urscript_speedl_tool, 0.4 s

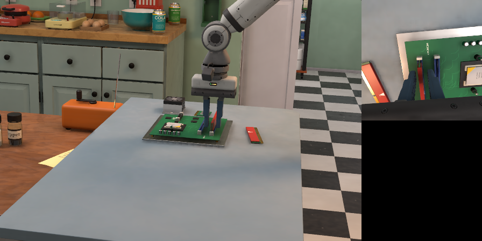R 97 438 1497, 0 100 0, -98 0 17, 20. Camera 480, 1 28 96, 100 -3 0

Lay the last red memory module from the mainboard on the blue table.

speedl(in_tool([-0.001, -0.001, -0.001, 0.00, 0.00, 0.00]), a=5)
rq_move(255)
